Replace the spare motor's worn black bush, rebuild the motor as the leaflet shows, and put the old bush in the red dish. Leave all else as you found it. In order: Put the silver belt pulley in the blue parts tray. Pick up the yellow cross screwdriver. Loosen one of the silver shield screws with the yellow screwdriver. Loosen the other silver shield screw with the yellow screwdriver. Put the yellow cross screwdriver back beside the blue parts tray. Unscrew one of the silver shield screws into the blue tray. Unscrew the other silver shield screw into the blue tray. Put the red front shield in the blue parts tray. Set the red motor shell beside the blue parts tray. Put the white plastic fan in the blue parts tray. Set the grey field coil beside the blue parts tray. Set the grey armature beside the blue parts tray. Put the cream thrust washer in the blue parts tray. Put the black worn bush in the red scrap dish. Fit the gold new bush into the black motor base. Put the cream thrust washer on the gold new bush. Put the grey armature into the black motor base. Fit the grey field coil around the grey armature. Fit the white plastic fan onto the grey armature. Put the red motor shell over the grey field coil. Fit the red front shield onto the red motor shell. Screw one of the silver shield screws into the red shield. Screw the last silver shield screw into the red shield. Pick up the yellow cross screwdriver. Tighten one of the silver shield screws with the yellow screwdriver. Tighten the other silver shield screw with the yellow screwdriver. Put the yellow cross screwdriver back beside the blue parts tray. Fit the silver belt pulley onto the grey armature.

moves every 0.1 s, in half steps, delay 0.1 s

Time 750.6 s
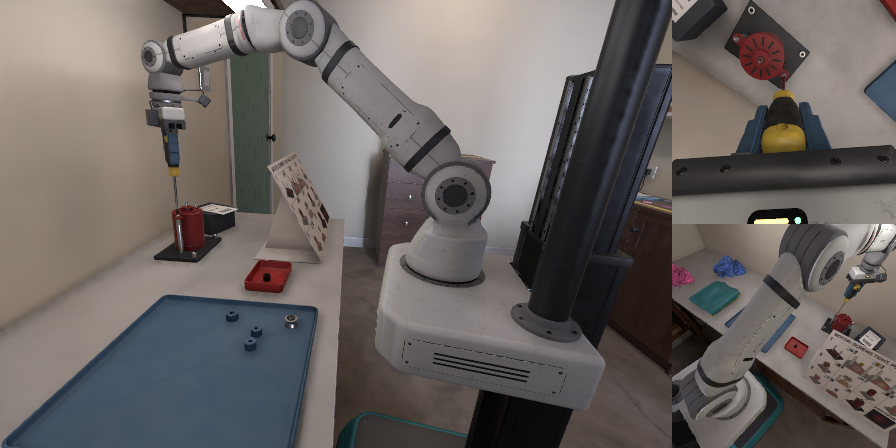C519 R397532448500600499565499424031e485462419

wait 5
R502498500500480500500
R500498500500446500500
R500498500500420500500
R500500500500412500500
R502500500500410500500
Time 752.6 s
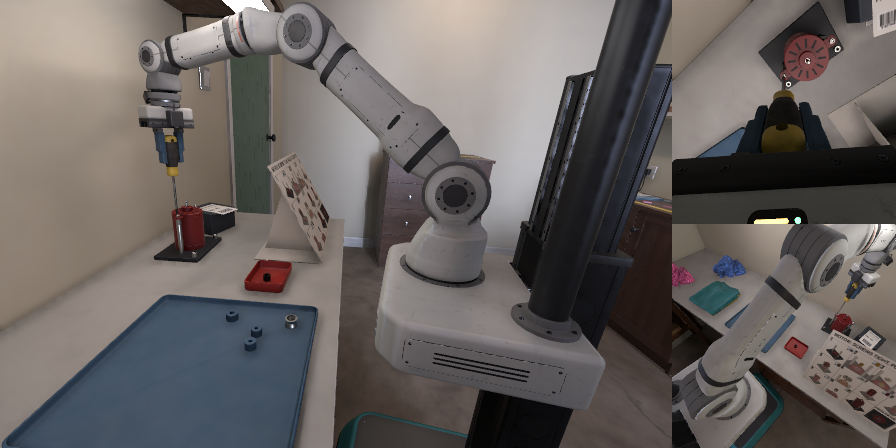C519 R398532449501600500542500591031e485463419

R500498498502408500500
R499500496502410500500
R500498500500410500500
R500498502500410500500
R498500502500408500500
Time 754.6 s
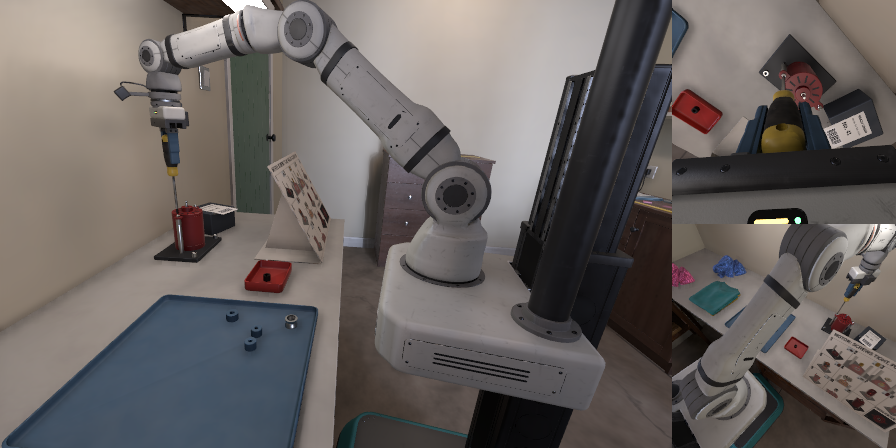C519 R398532450500600501430499571031e485463419

hold
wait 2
R500500498
R500504498
R500506498
R500506500
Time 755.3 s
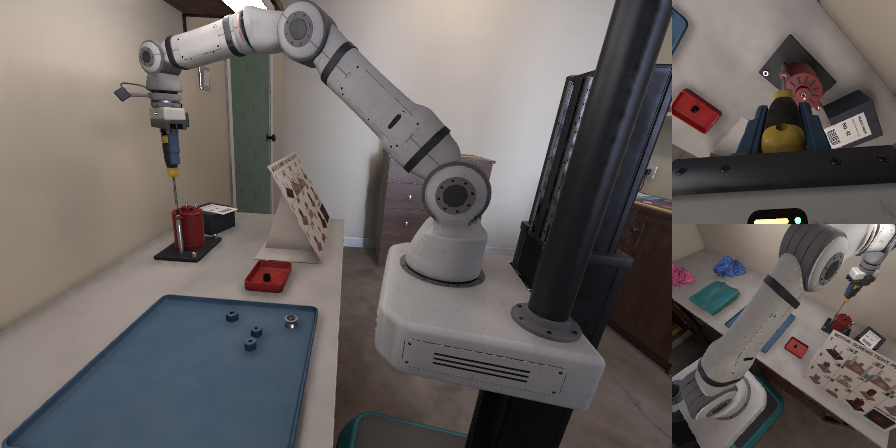C519 R398533450500600501429499571031e484463419

R500504500
R500506500
hold
hold
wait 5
R500508500
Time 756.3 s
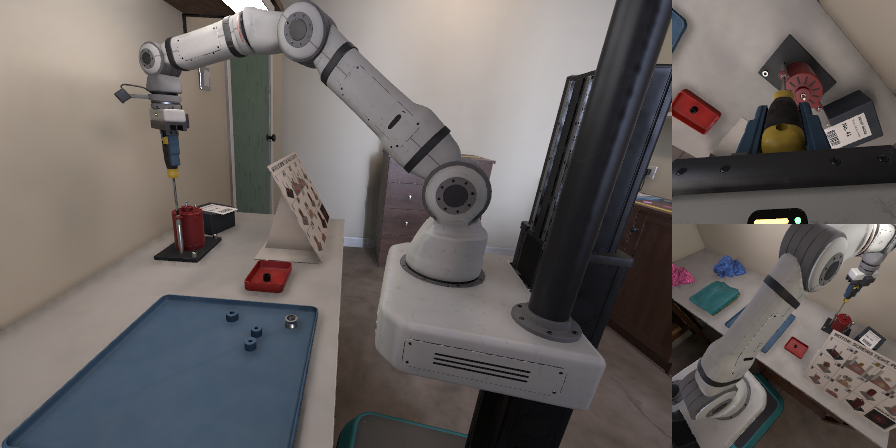C519 R398533450500600501430499571031e484463419

hold
R502508500500504500500
R502508500500522500500
R502508500500544500500
R498510500500556498500
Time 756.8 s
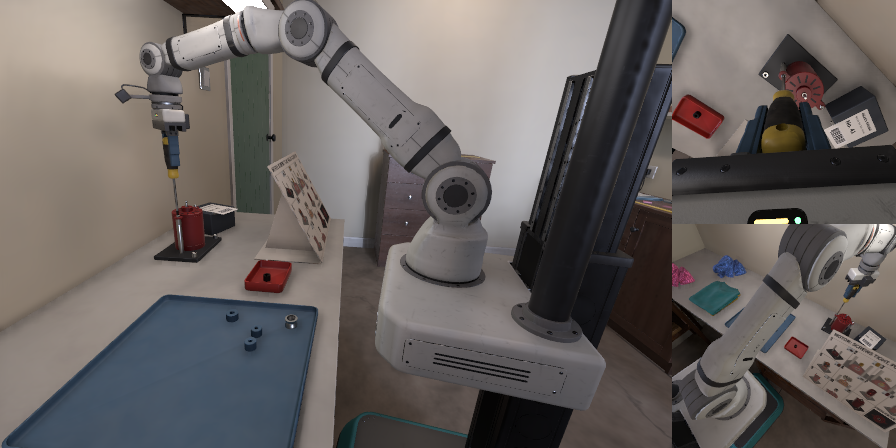C519 R398533450499600501441498580031e485462418

R500510502498558498500
R502510502498558500500
R502508500500558500500
R500508500500558498500
R500510498500558498500
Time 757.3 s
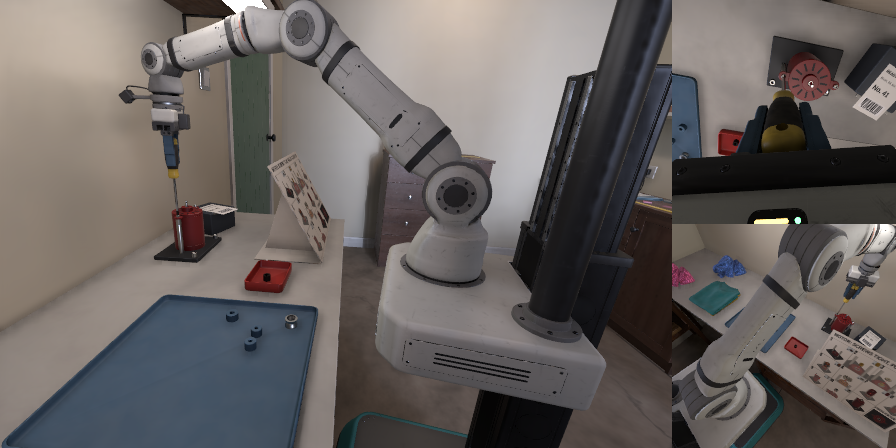C519 R398533449500600501487499599031e485463419

R498510500500558498500
R498510500500558498500
R498508502498558498500
R502510502498558500500
R500508500500558500500
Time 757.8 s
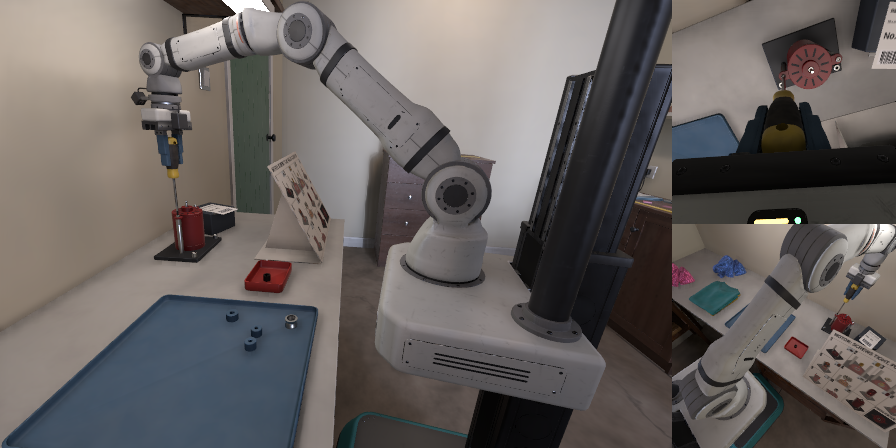C519 R398533449500600500536500593031e484463419

R502508500500558500500
R498510500500556498500
R500510498500558500500
R498508498500558498500
R500510498500558500500
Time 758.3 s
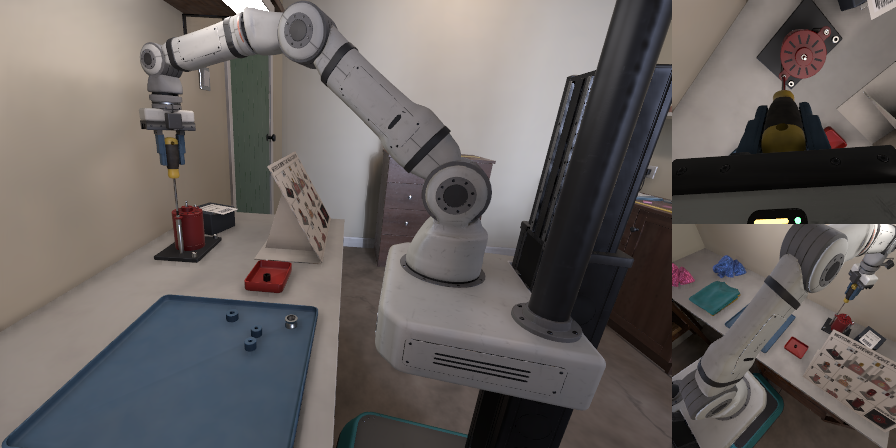C519 R398533448501600500576499564031e484463419

R500510502498558500500
R500508502498558500500
R500508502498558500500
R500510498500558500500
R500510498500558500500
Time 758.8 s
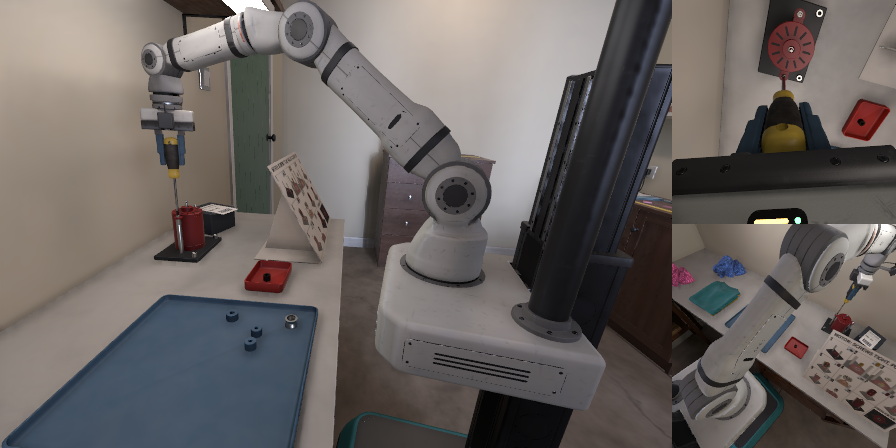C519 R398533448500600499598500520031e485463419

R498510500500558498500
R498508502498558498500
R500510502498558500500
R500510500500558500500
R500508500500558500500
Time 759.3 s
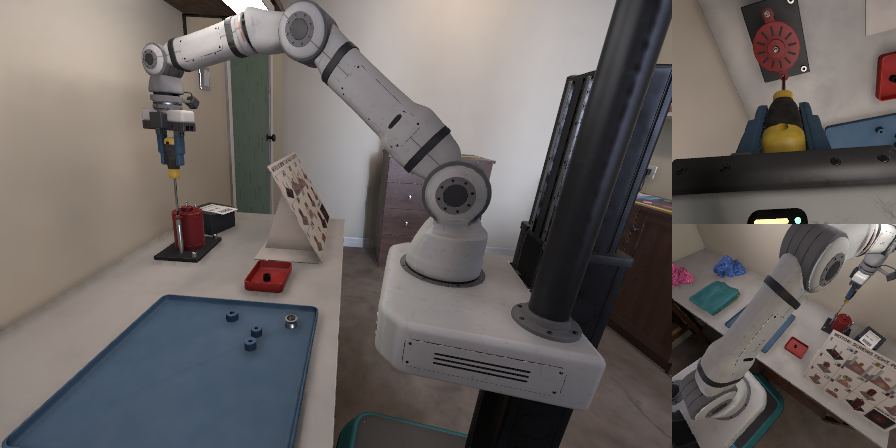C519 R398533448500600499595500470031e485462419

R498508500500558498500
R500510498500558500500
R500510500500558500500
R500508500500552500500
R498500502498532498500
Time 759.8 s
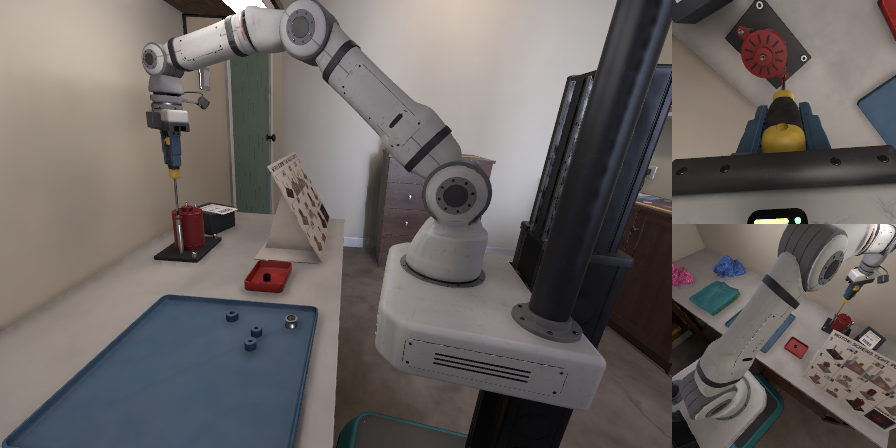C519 R397533448499600499570500429031e485462419

R498498500500508498500
R500498500500494500500
R504498499500490502500
R504496501
R502494500
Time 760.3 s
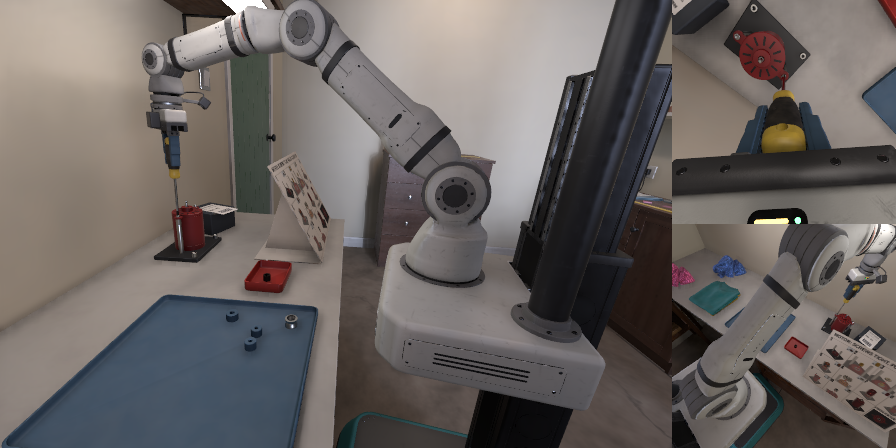C519 R397533448499600499570500429031e486462419

R500492500
R500494500
hold
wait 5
R500498500
R500498500500480500500
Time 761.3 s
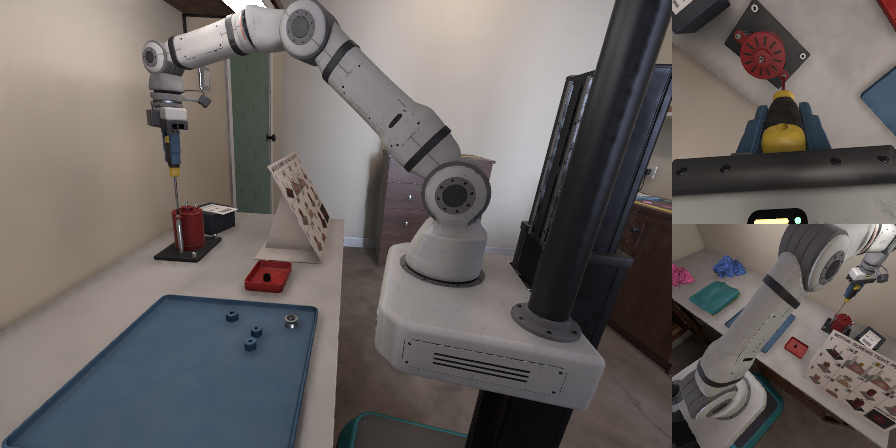C519 R397532448499600499570499429031e485462419

R500498500500446500500
R500498500500420500500
R502498502500412500500
R502500498502410500500
R502500498502410500500
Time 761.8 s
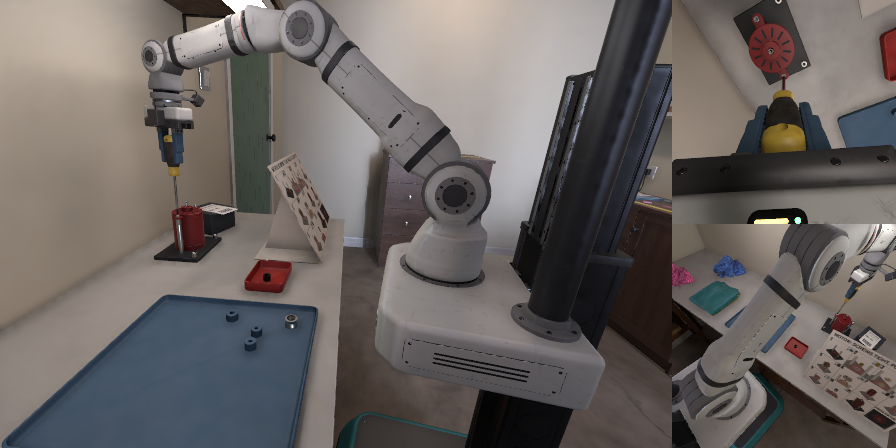C519 R398532448500600499597500476031e485462419

R500500500500408500500
R500498502500408500500
R500500502500408500500
R500498500500410500500
R500498500500410500500
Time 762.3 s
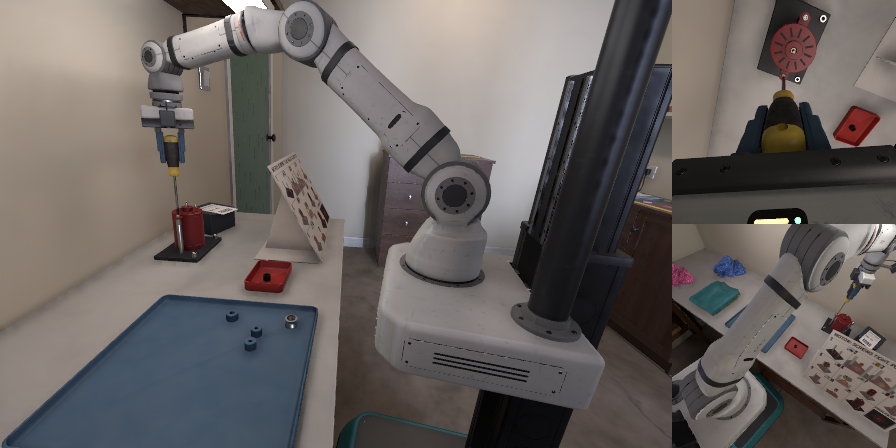C519 R398532448501600500584500554031e485463419

R500498502500410500500
R502498498502408500500
R500500498502408500500
R500500500500408500500
R500500500500410500500
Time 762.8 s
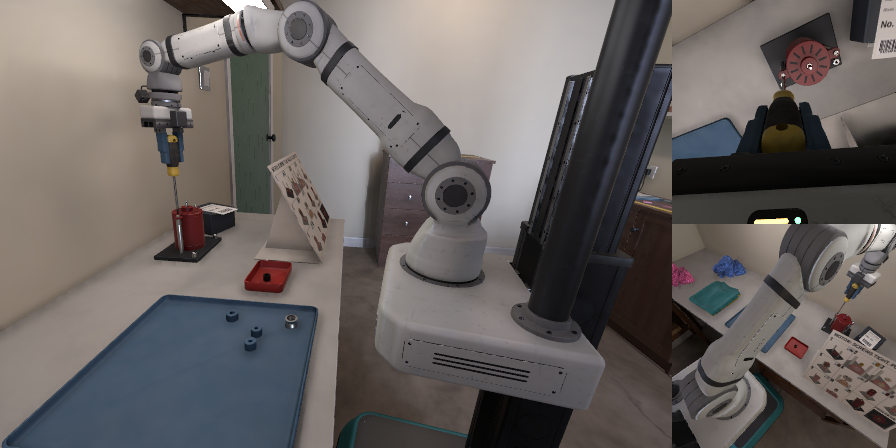C519 R398532449501600501520499598031e484463419

R500498500500410500500
R500498500500408500500
R500498502500408500500
R500500502500410500500
R504498499500428502500
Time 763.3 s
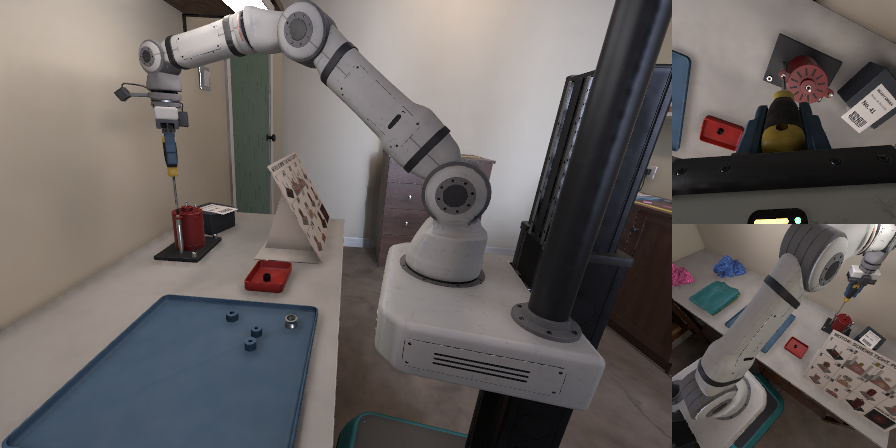C519 R398532450500600501444499583031e485463419

R504500499500462502500
hold
R500498500
hold
hold
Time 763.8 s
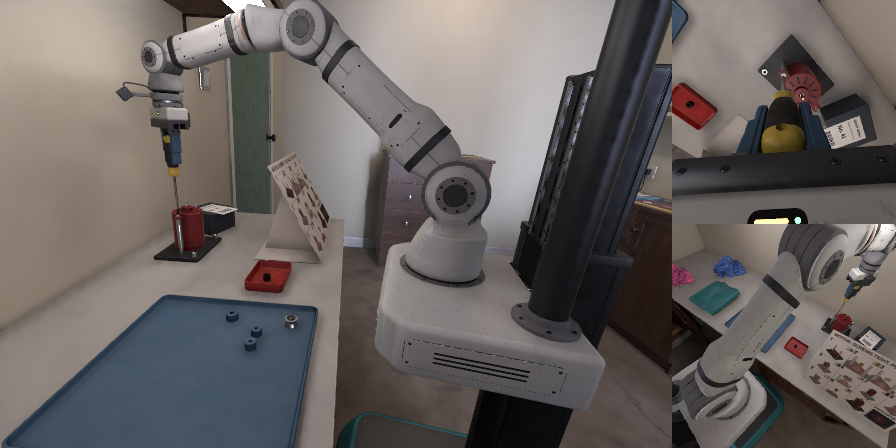C519 R398532450499600501425499567031e485462419

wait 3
R500498500500498500500
hold
R500500498
hold
hold
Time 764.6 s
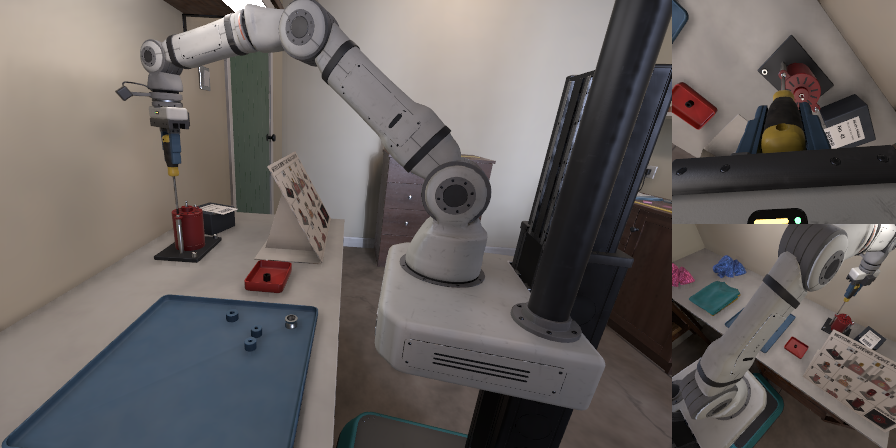C519 R398532450499600501425499566031e485462418

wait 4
R500502502
R500504502
R500506500
R502506500
R502506500
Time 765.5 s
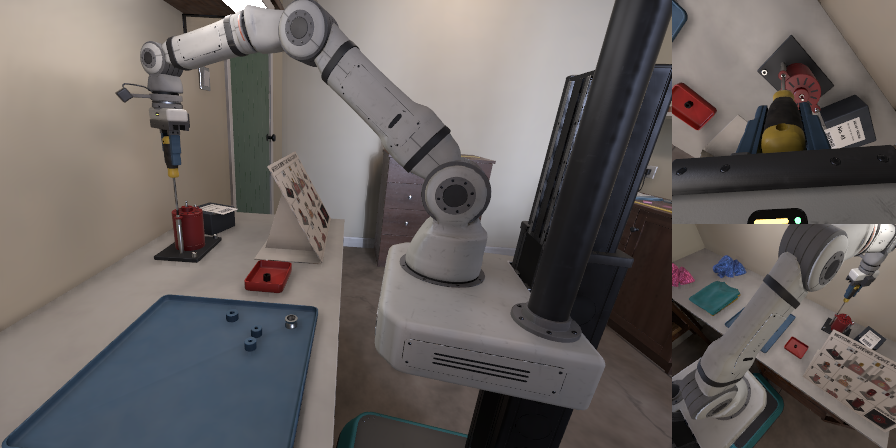C519 R398533450499600501425499566031e485462419

hold
R500506500
hold
hold
hold
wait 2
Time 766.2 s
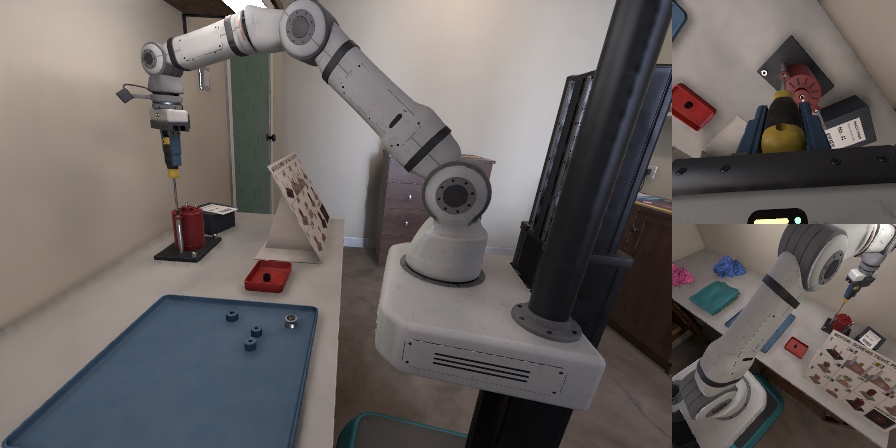C519 R398533450499600501425498566031e485462419

hold
R500508500
hold
R498508500500512498500
R498510500500534498500
R498510500500550498500
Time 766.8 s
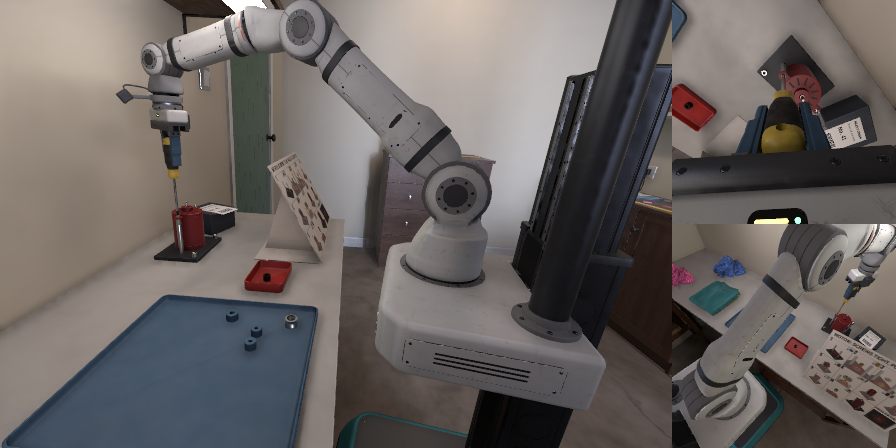C519 R398533450499600501429499570031e485463419

R502510500500558500500
R502510500500558500500
R502508500500558500500
R498510500500558498500
R498510500500558498500
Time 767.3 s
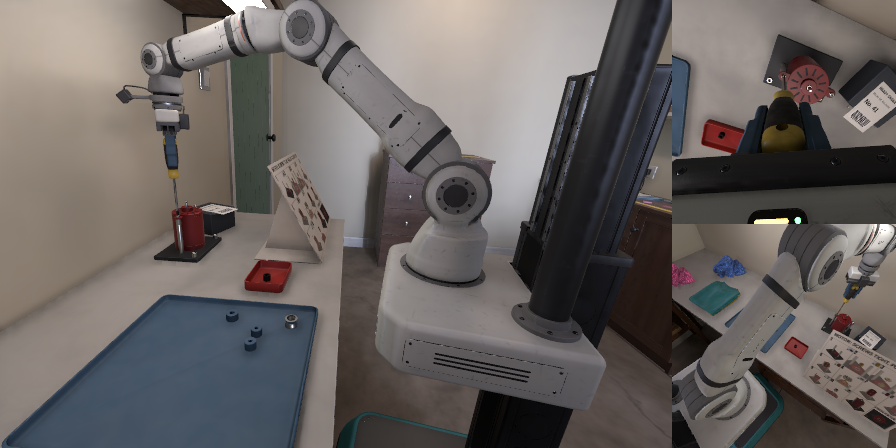C519 R398533449499600501470499595031e485462419

R498510500500558498500
R502510500500558500500
R502508500500558500500
R502510500500558500500
R498510502498558498500
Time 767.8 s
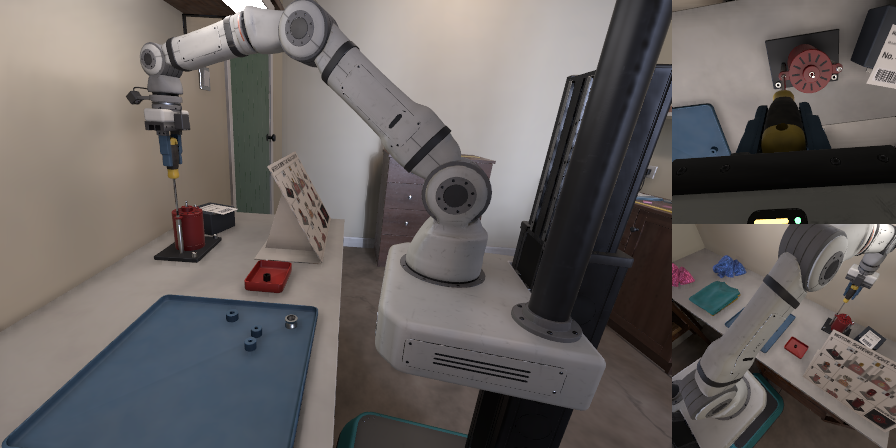C519 R399533449500600501520499598031e485462419

R498510502498558498500
R498510500500558498500
R502510500500558500500
R502508500500558500500
R498510500500558498500
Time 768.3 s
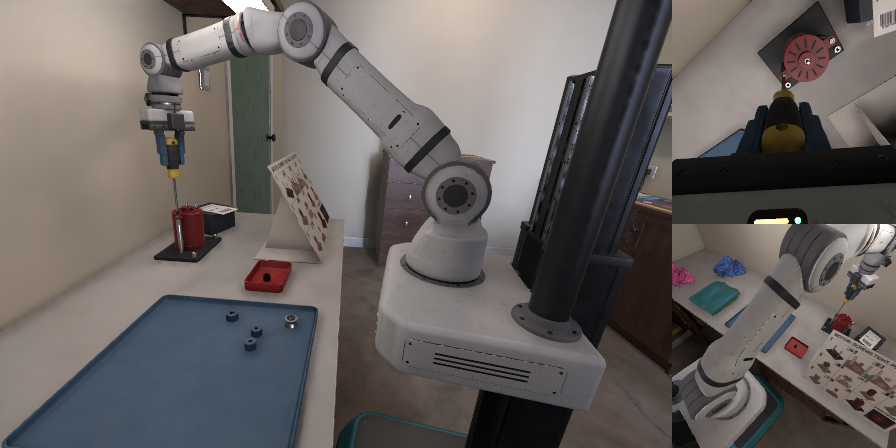C519 R398533449500600500564500577031e485462419

R498510500500558498500
R498510500500558498500
R500510500500558500500
R502508500500558500500
R502510500500558500500
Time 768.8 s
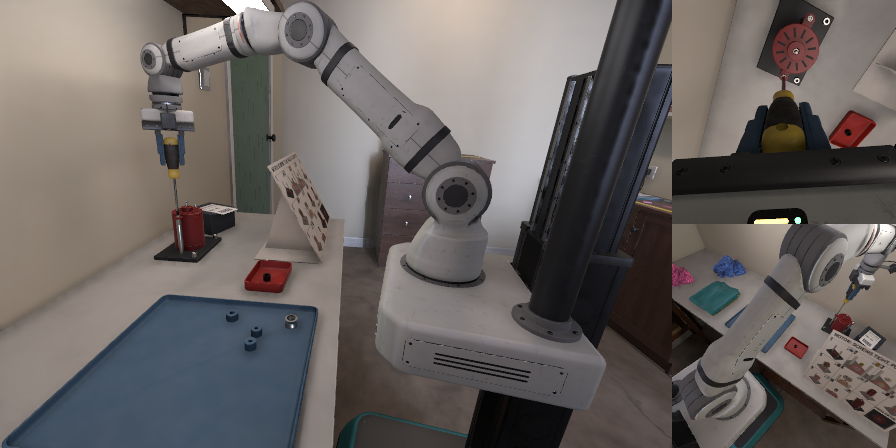C519 R398533448501600500593499536031e485463419

R502510500500558500500
R498510502498558498500
R498510502498558498500
R498510500500560498500
R498510500500560498500
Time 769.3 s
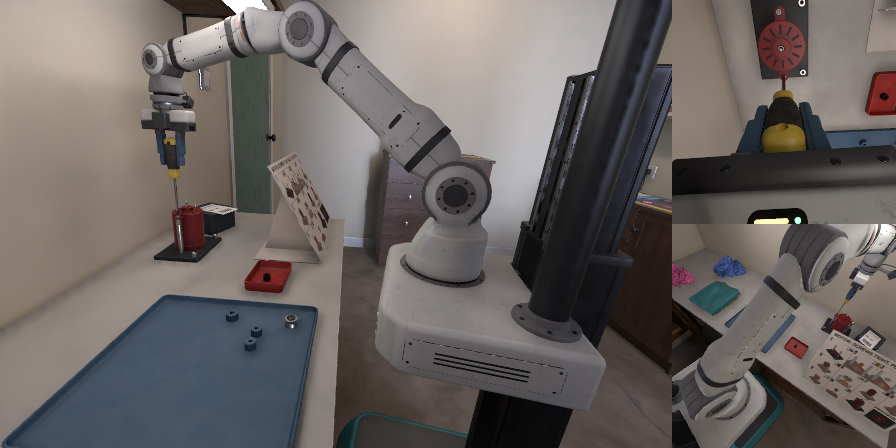C519 R398533448500600499599500487031e485463419

R502510500500550500500
R502510500500536500500
R502510500500526500500
R498510500500522498500
R498510500500522498500
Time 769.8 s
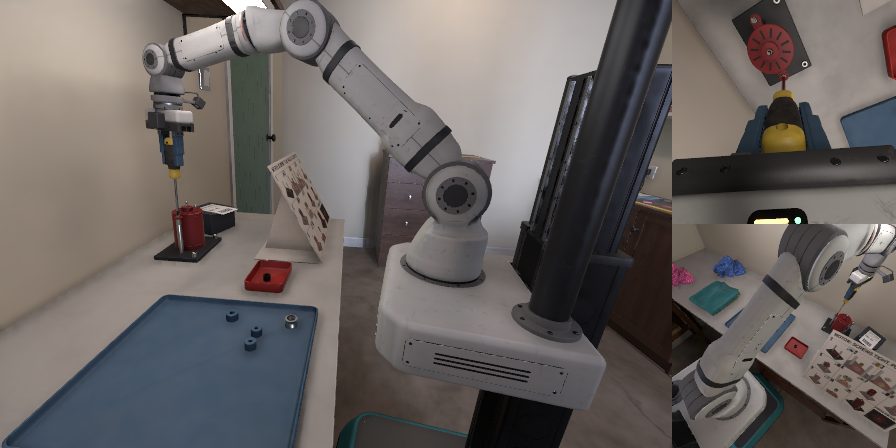C519 R397533448499600499590500456031e485462419

R498510500500522498500
R500500500500494500500
hold
hold
R500500500
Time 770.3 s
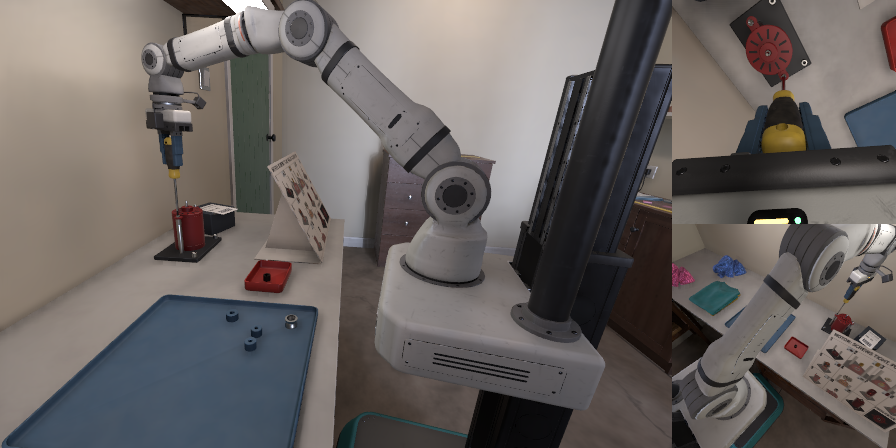C519 R397533448500600499588500453031e485462419

hold
R500496500
R500490500
R500484500
R500482502500498500500
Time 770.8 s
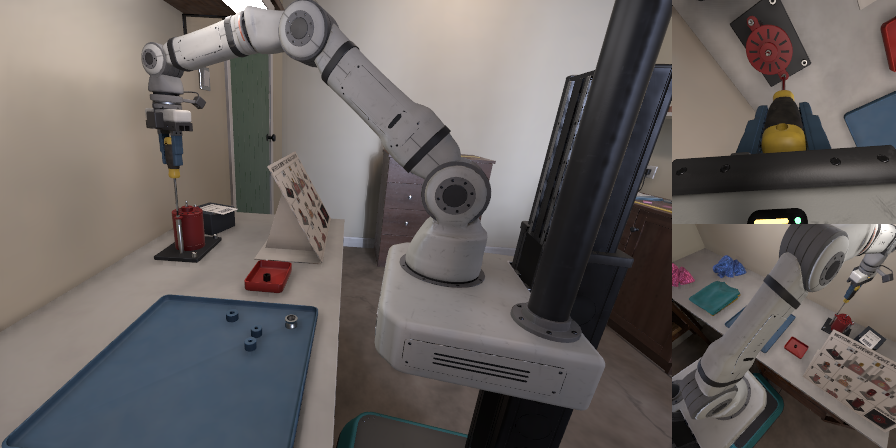C519 R397532448500600499588500453031e485462419

R503486504500496500500
R503492504500490500500
R503494504500482500500
R505496505500476500500
R508496509500470500500
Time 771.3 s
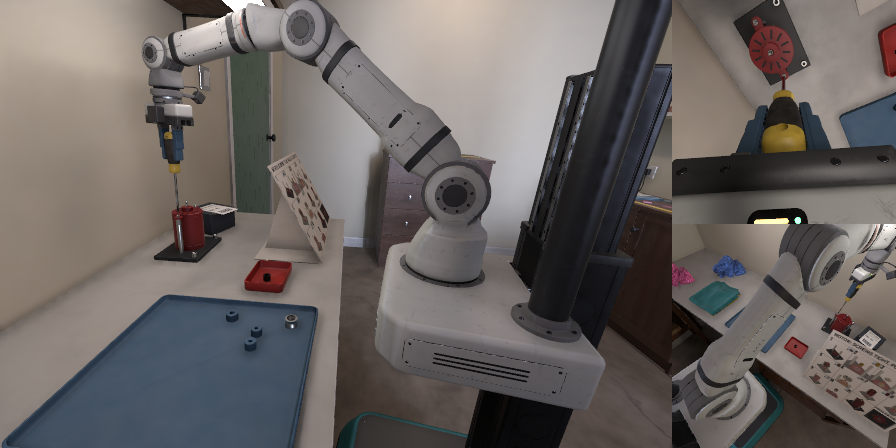C519 R398530449500600499592500462031e486462419

R510496510500464500500
R508498511500460500500
R508500509502460500500
R508498511502460500500
R511498514500460500500
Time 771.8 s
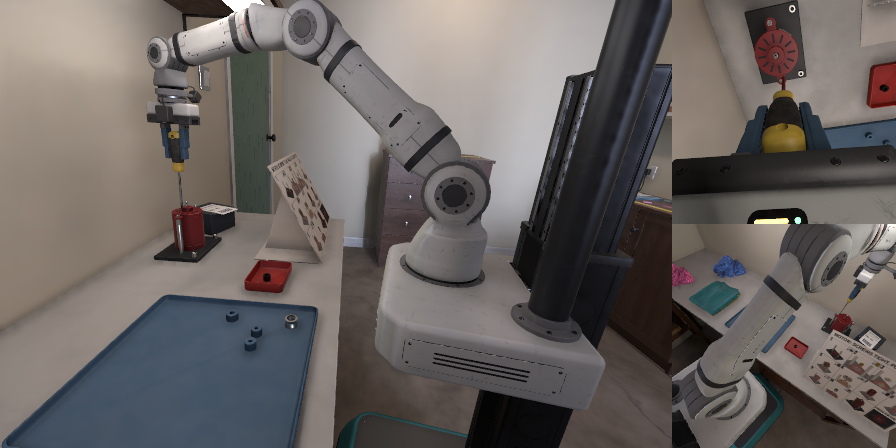C519 R400530451500600499600500493031e487461420

R510498512500460500500
R510500512500460500500
R510498510500460500500
R510498510500460500500
R508500513500460500500
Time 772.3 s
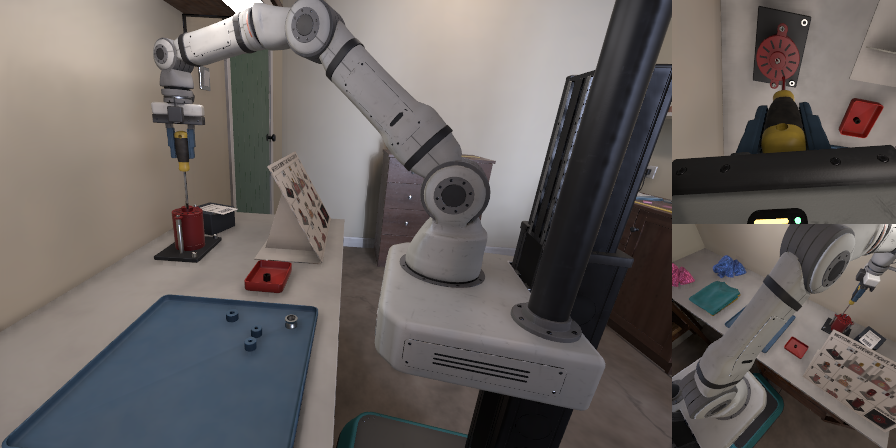C519 R403529455500600499596500529031e488460422

R508500509502460500500
R508500509502460500500
R512498512500460502500
R510498512500460500500
R511498514500460500500
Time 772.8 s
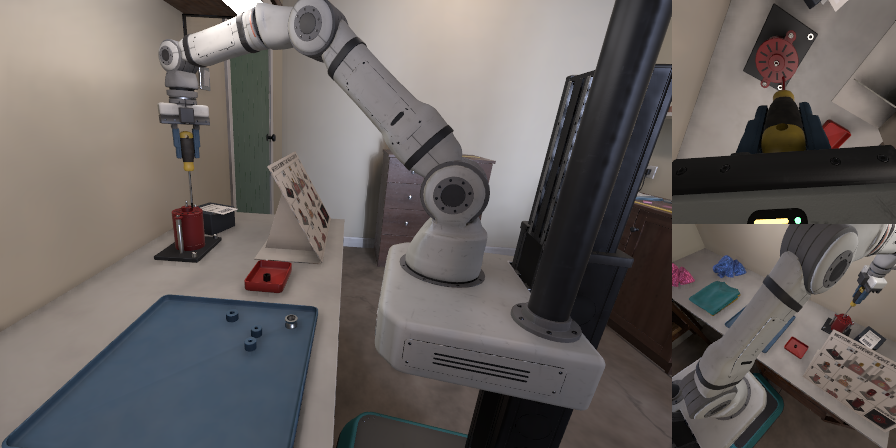C519 R405530458500600500580500560031e490459422

R508500513500460500500
R506500511500460500500
R504498511500460500500
R500498510502460500500
R500498510502460500500
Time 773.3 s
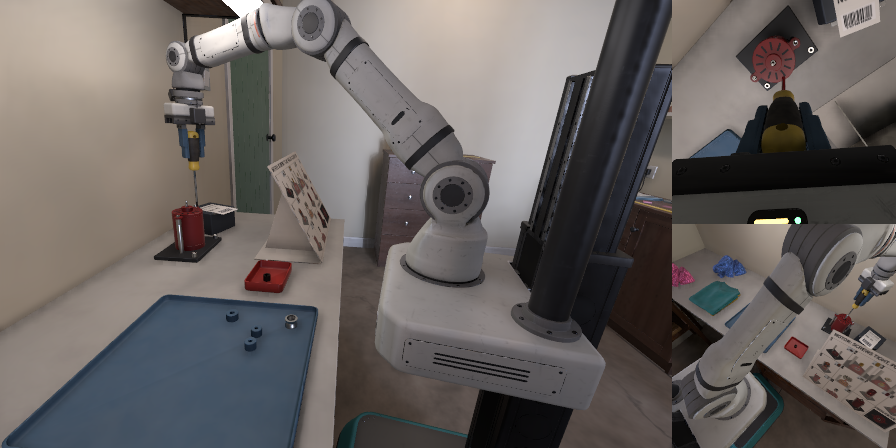C519 R406530461500600500554500584031e490459424

R498498513500458500500
R496500513500458500500
R492500514500460500500
R492500514500460500500
R492498514500460500500
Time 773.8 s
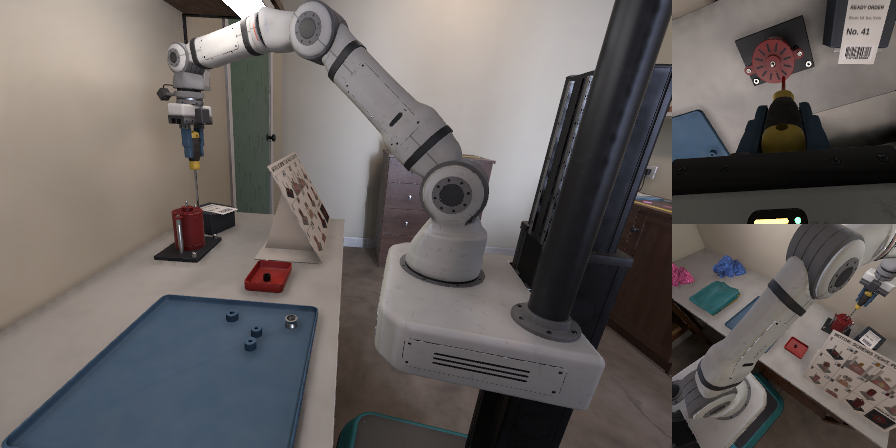C519 R405530464500600501520499598031e488462426

R493498516500460500500
R492498514500460500500
R492500514500460500500
R494500511500460502500
R494500511500460502500
